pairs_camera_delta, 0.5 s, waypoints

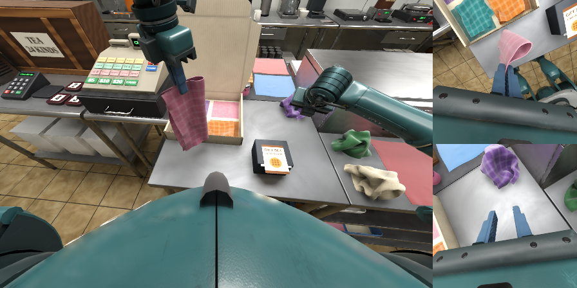R 318 -130 532, 28 2 96, 90 34 -27, 30. L -85 -137 349, 9 55 83, 71 55 -44, 3. Base. Head 0 52. Camera 495, 0 -62 -79

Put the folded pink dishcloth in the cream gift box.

R: position x=+0 y=+0 z=+0 | L: position x=+60 y=-63 z=+24 rotation rx=+10.5 ry=+13.3 rz=+30.7 grip=-3 | base forward=+0 left=+0 turn_left=+0.0 | head pan=-0.2 tilt=-0.1
